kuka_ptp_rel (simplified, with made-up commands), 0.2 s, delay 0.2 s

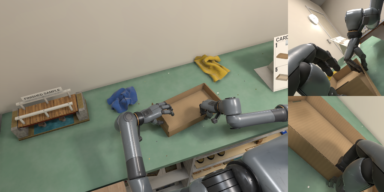R joints 33 40 -62 126 13 -83 68, 473 -19 21, 1 0 -100, 98 20 1, 0, tips 17 39 123, 24 51 125, 6 50 123, -13 49 120. L joints 12 45 1 102 119 -80 -66, 501 189 107, 5 -64 -77, -6 77 -64, 50, tips 17 -14 123, 27 -80 125, 6 -80 124, -16 -80 121. Torso joints 655. Camera -50 464 1027, 60 -19 -77, -38 -92 -7

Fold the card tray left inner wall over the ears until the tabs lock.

L: GRIP(48.7)
